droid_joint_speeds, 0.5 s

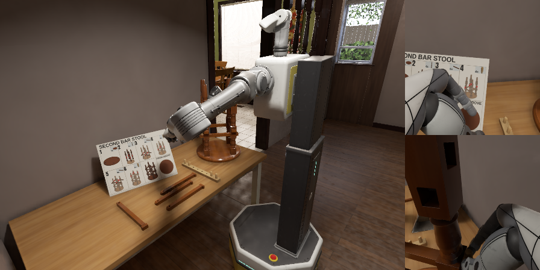R joints 60 49 -87 59 -25 47 131, 677 -166 849, -38 45 -81, 75 66 2, 0, tips 17 39 134, 18 59 135, 7 49 67, -11 47 60. L joints -5 84 -35 132 21 -22 95, 463 318 885, 5 -57 -82, -100 -9 0, 13, tips 15 -30 134, 17 -72 135, 7 -47 80, -11 -43 71. Torso joints 730. Base. Camera -406 1141 1411, 60 -70 -39, -77 -63 -4

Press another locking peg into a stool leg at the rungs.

[0.02, 0.03, 0.00, 0.05, -0.01, -0.01, 0.03, 1.00, 0.000, 0.000, 0.000, 0.000, 0.000, 0.000, 0.000, 0.000, 0.000, 0.000, 0.000, 0.000, -0.02, 0.00, 0.01, 0.00, -0.01, 0.00, 0.00, 0.87, 0.000, 0.000, 0.000, 0.000, 0.000, 0.000, 0.000, 0.000, 0.000, 0.000, 0.000, 0.000, 0.000, 0.000, 0.000, 0.000]
